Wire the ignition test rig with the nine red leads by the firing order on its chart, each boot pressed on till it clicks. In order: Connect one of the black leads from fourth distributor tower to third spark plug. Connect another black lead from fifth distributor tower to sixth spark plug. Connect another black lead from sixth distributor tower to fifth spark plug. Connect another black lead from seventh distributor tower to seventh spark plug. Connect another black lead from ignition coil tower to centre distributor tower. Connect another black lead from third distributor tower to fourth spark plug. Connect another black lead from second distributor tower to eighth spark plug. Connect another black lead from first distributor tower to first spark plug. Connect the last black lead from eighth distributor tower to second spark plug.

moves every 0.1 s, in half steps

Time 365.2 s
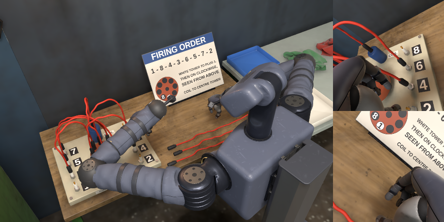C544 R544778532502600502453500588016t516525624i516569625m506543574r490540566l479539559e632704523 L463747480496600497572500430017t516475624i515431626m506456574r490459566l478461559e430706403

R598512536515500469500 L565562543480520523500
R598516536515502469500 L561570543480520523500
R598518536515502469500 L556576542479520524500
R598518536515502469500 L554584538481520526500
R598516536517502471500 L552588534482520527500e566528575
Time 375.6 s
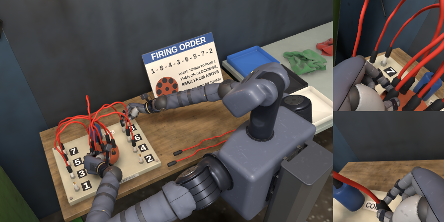C544 R431775524430556455448504586002t518535624i516559625m506545562r490544556l478542551e552725513 L409767468500554584600504497003t518464623i517439626m507455562r490457555l478458551e434722351

R495510497i508460475 L499510502
R495506497 L499506502
R496506495
hold
hold
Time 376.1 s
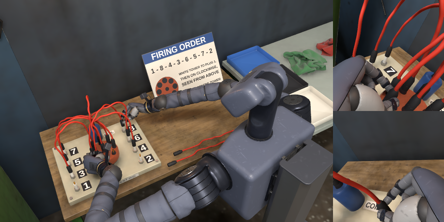C544 R431775524431557455448504586002t517535624i516559625m506545562r490544556l478542551e553725513 L409767469501554584600503497003t517464623i516439626m507455562r490457555l478458551e434721351

L503500499
L507498497
R498506496 L504508498
L502520497
L501528496
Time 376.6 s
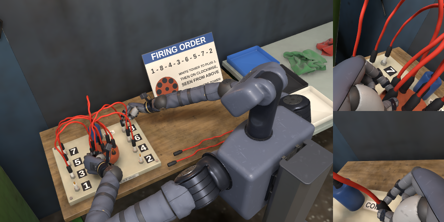C544 R431775524431557455448504586002t517535624i516559625m506545562r490544556l478542551e553725513 L409767468501554584600504497002t516463623i517438626m507455562r490457555l478458551e434721351

L501534496
L501532498
L503530499
L503522499
L503514499
